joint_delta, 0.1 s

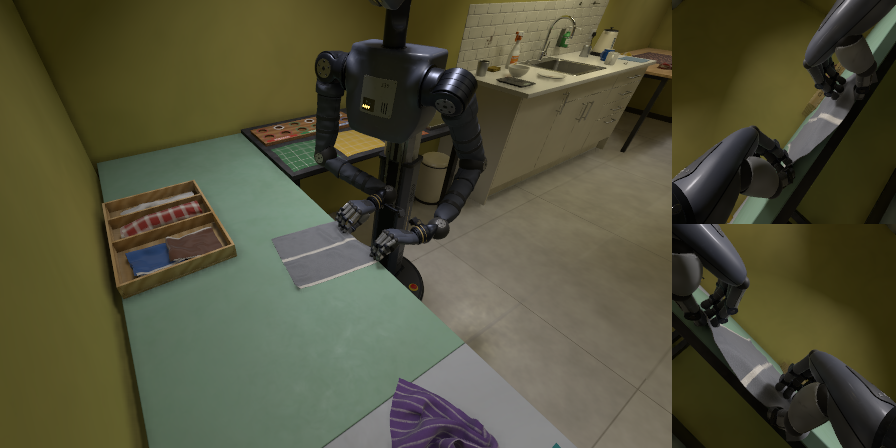R joints 7 4 -92 85 -76 -101 92, 316 42 4, 71 -23 -66, 68 -1 73, 21, tips 17 22 125, 21 60 126, 4 56 126, -13 57 122, -28 77 110. L joints -36 12 7 106 -62 36 52, 361 200 4, 70 -23 -67, -48 55 -69, 0, tips 18 -43 123, 21 -61 127, 4 -56 125, -12 -56 122, -28 -76 109. Torso joints 756. Base. Camera 1058 568 732, -63 -48 -61, -62 78 2

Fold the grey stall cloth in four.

R500500501500504502499490t500508500i500496499m501500500r500500500l500501500 L504502497498497497502501t500500501i500505498m500500500r500500500l500500500 B500500500
